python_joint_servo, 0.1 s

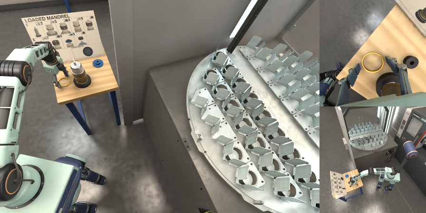R joints 73 74 7 52 -7 55 112, 250 -619 23, 0 1 -100, 1 -100 -1, 91. Torso joints 440. Base. Camera -381 -42 1032, -3 -48 -88, -97 -18 14
arm.servo_j([1.281, 1.298, 0.114, 0.901, -0.129, 0.958, 1.958])
arm.gripper.move(0.091)
torso.move(0.440)
base.move(0.000, 0.000, 0.000)

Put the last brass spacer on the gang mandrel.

arm.gripper.move(0.065)
